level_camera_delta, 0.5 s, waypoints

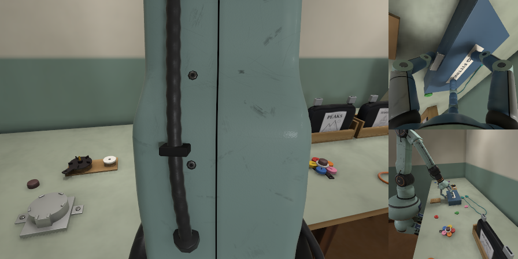R 32 331 515, -11 90 41, -24 -43 87, 77, tips 0 -46 147, 40 23 146, -40 23 146. Base. Camera 386, 2 44 90, 100 -4 0

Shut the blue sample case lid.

R500506500501500500499t500502499i500500500m500499501 B500500500
